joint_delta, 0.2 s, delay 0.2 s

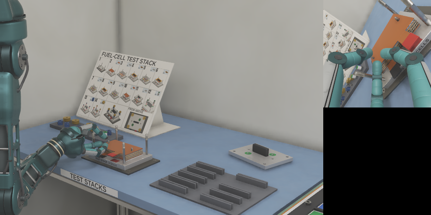R joints -56 -16 108 55 48 110, 429 218 68, 96 18 -22, -21 -9 -97, 16, tips 0 -18 152, 13 8 151, -14 8 151. Torso joints 635. Base. Camera -216 -1256 641, 49 83 -27, 86 -51 0

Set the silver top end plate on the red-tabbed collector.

R608480645512233498521t500491500i510506501m490505502 B500500500
